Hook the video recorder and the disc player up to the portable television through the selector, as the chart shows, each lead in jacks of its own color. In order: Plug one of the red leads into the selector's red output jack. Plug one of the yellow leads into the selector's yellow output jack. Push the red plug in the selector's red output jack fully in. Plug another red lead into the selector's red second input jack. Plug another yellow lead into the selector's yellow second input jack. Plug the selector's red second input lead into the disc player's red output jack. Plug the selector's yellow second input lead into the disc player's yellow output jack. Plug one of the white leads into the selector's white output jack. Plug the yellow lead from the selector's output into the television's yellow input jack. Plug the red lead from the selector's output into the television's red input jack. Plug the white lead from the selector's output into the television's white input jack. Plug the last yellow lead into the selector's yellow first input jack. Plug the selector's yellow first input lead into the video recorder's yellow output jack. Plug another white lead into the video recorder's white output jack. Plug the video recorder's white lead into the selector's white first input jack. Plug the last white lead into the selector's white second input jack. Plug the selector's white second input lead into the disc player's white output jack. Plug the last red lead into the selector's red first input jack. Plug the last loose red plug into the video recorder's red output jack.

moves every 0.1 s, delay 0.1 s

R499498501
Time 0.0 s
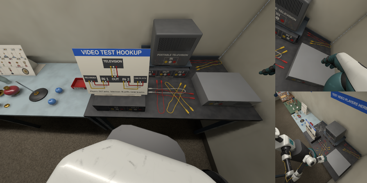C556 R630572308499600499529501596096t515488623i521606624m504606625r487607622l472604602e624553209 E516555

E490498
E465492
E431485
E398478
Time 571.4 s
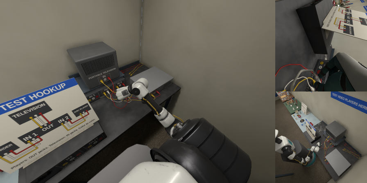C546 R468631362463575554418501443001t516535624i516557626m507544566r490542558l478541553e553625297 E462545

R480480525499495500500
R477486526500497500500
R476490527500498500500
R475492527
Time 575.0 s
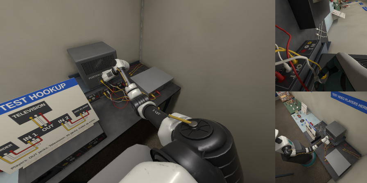C546 R436626399459576551422500437001t516535624i516557626m507544565r490542558l479541553e506602321 E462545

R498498501
R498498501
R498498501
R498498501
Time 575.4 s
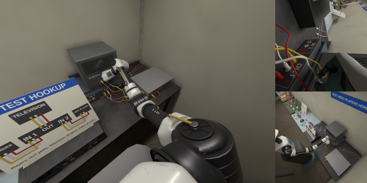C546 R436626400459576551422500437001t516535624i516557626m507544565r490542558l479541553e505601322 E462545

hold
R499498501
R499497501
hold
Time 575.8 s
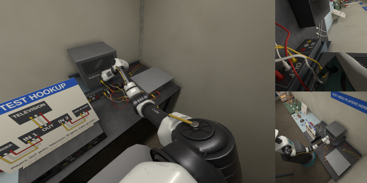C546 R435626401459576551422500437001t516535624i516557626m507544565r490542558l479541553e504600323 E462545

R500498499t499508498i501492498m500500501
R500499498t499509497i501491497m500501500
Rm500501499r500500499l500500499
Rm500501498
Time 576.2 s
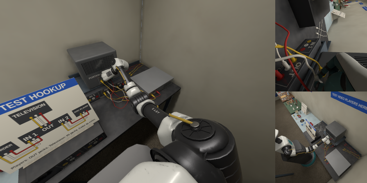C546 R435626401459576551422500437000t516535624i516557626m507544565r490542558l479541553e504600323 E462545

Rr500501498l500501499
hold
Rt500508498
R499498499t500504499i501496499
Rt500499500i500501500r500499501l500499500
Rt500498500i500503500
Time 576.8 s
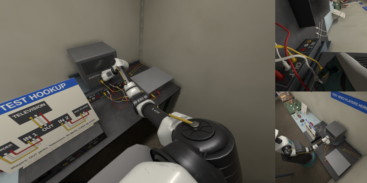C546 R435626401459576551422500437002t516535624i516557626m507545564r490543556l478542551e504600323 E462545

Rt500496500i499504500
Rt500494500i499507500m500499503r500499502l500500501
Rt499497500i499505499m500500504r500500504l500499503
Rm500499507r500499503
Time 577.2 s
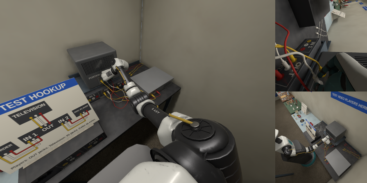C546 R435626401459576551422500437008t516531624i515562626m507545564r490542558l478541552e504599323 E462545

Rm500500504r500497504l501499505
R500499498r500498504l501499504
R500500499m499500502l501499504
R499501500500500499500l500500502
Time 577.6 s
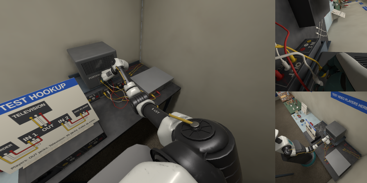C546 R435626401459576551422500437010t515530624i515565625m507544570r490539563l479539557e504600323 E462545

R499501500m500500502r500500502
R499501499m500500502l500500501
Ri500499500r500501501
Ri500499501m500500502
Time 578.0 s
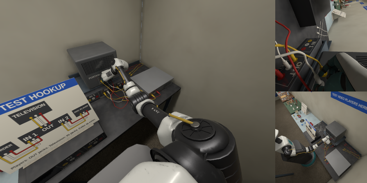C546 R435627401460576551422501437010t515530624i515565625m506544572r490539566l478539559e504599323 E462545

hold
hold
R501500497i500498500
R503501496t501505499i501494498m500500499l500500499
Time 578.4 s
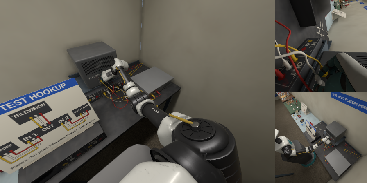C546 R435628401460576551422501437009t515530624i515563626m506544574r490540566l479539560e504599323 E462545

R503500496t501510498i502489497m500500497r500500497l501500497
Rt501512497i502488496
Rm500500497r500500497l501501497
Ri501493498m500500497r500500497l500500497
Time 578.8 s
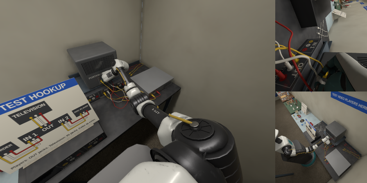C546 R435628400460576551422501437001t515535623i516557624m506544572r490540563l479539557e505600322 E462545

Rt501506499i501495499m500500497l500500498
Rt501508498i501492498m500500497r500500497l500500498
Ri501491496m500500497r499500497l500501498
Rt501510497i502489496m500500497l500501498
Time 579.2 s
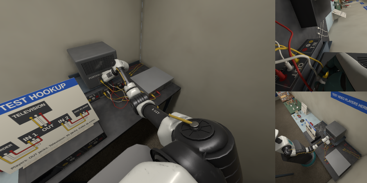C546 R436628400460576551422501437001t516535624i516557625m507544568r491540560l479539554e505600322 E462545

Rt501511497m500500497r500501498l500501498
Rm500500497
Rr500501499l500501499
hold
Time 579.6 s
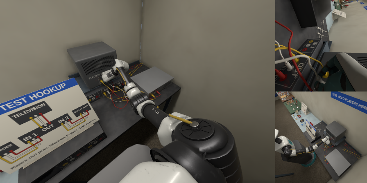C546 R436628400460576551422501437000t516535624i517557625m507544564r490541557l478541552e505600322 E462545

Rm500501499r499501499
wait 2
R500497499
hold
R500496500
R500496500
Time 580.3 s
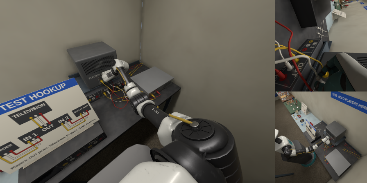C546 R436628401460576551422501437001t516536624i517557625m507545563r490542556l478542551e505600322 E462545

R499496501
R498497501
R497497501
R497497501
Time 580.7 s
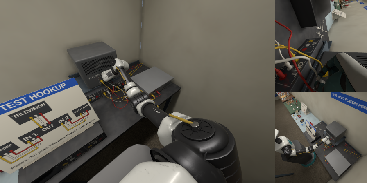C546 R435628401460576551422501437001t516536624i517557625m507545563r490542556l478542551e504599323 E462545

R500498498
hold
hold
hold
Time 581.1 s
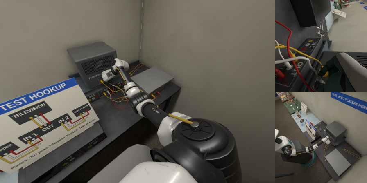C546 R435628401460576551422501437001t515536624i517557625m507545563r490542556l478542551e504599323 E462545

R501497498
hold
Rt502514495i501485494r500501499
R499497499t503515495i502484494
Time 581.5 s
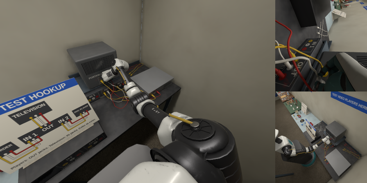C546 R436628401460576551422501437001t515536624i517557625m507545563r490542556l478542551e504599323 E462545

R499497500
R498497501
R498498501
R497498502
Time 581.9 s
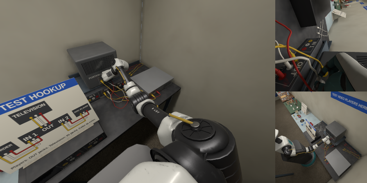C546 R435628402460576551422501437000t516536624i517557625m507545563r490543556l478542551e504599323 E462545

R497498502
R497497503
hold
R497497502
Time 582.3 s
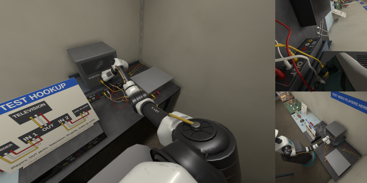C546 R434628402460577550422501437000t517536624i517557625m507545563r490543556l478542551e503597324 E462545

hold
hold
hold
hold
R497498501t500515495
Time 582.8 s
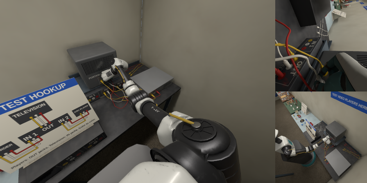C546 R434628403460577550422501437000t517536624i517557625m507545563r490543556l478542551e502597324 E462545

hold
R496498502
hold
hold
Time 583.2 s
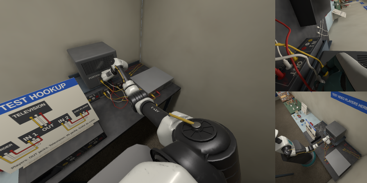C546 R434628403460577550422501437000t518536624i517557625m507545563r490543556l478542551e502597324 E462545

hold
hold
R498497501
hold
Rt499515495
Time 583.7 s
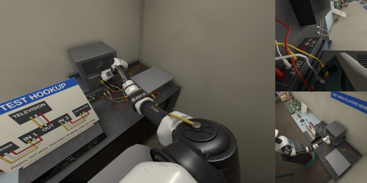C546 R434628403460577550422501437000t517536624i517557625m507545563r490543556l478542551e502596324 E462545

hold
hold
R500497499
hold
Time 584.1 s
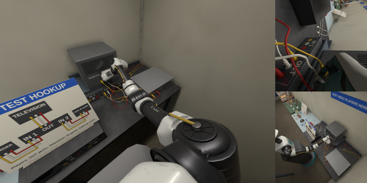C546 R434628403460577550422501437000t517536624i517557625m507545563r490543556l478542551e502596325 E462545

R501498498
R501498497
R502498496
hold
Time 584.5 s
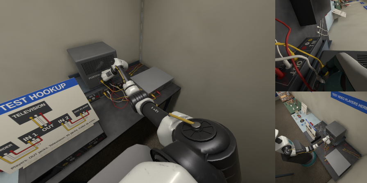C546 R434628402460576551422501438000t516536624i517557625m507545563r490543556l478542551e503597324 E462545

hold
R501497497500499500500
hold
hold
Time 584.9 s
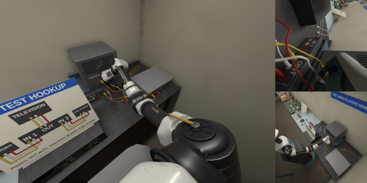C546 R435628402460576551422501437000t515536624i517557625m507545563r490543556l478542551e504598323 E462545

R500498498
hold
hold
hold
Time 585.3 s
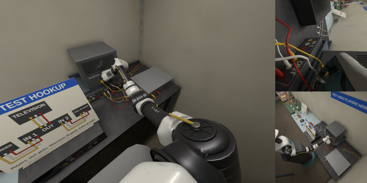C546 R434628402460576551422501437000t515536624i517557625m507545563r490543556l478542551e503597323 E462545

R500498498
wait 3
Rt502514495
Rt501507498i501492498
Rt500499500i500501500
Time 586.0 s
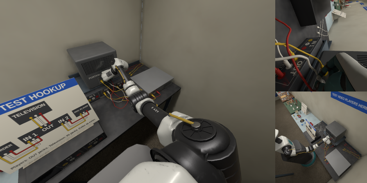C546 R434628402460576551422501437000t515536624i517557625m507545563r490543556l478542551e503597324 E462545

Rt500498500i500502500
Rt500496500i500504500
hold
Rm500500501r500500501l500500501
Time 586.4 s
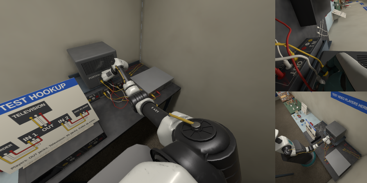C546 R434628402460576550422501437005t515533624i517560625m507545563r490543556l478542551e503597324 E462545

Rt500499500i499502500m500498503r500500503
Rt500499500r500499502l500499501
Rm500500502r500500502l500500501
Rm500500502r500499501l500500501
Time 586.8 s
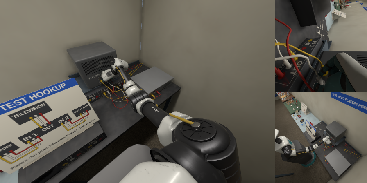C546 R434628402459576550422501437006t515532624i516562625m507544565r490542558l478541552e503597324 E462545

Rl501500501
Rm500500501
hold
R500496498t500499500l500499501
R502489496i499502500
R505480493m500500501r500500501
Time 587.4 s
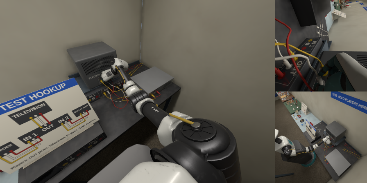C546 R434628402459576550422501437007t515531624i516562625m507544567r490541559l478541554e503597324 E462545

R511473489m500500502r500499503l501499502
R516470485m499501504r500499505l501499504
R523472480
R527475477m500500502l500500503
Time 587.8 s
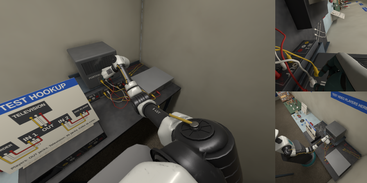C546 R438619399460576551422501437009t515531624i515564625m507544569r490540562l479539556e507601323 E462545

R527480477500500500500m500500502r500500502
R523483479m500500502
R517488483m500500502
R512491489
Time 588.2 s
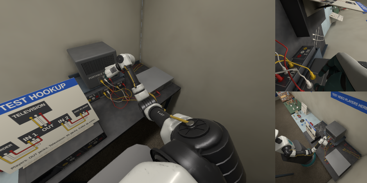C546 R448611390460576551422501437009t515531624i515564625m506544572r490540566l479539559e517607321 E462545

R506495494m500500501
R502497497m500500501
hold
hold
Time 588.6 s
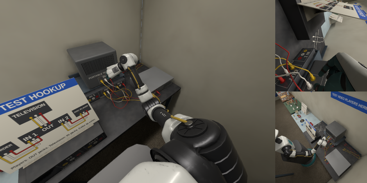C546 R452609388459576551422501437009t515531624i515564625m506544574r490540566l479539559e521609321 E462545

R509497499499503499500
R518496498498505497500
R528495497496507495500
R533493495495509493500
R538491494495511492500
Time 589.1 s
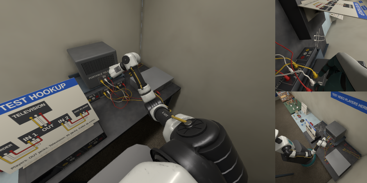C546 R458608387465579551419502442009t515531624i515564625m506544574r490540566l479539559e526609321 E462545

R541490491495512491500
R542490489495513490500
R541489487495514490500
R539488485495514490500
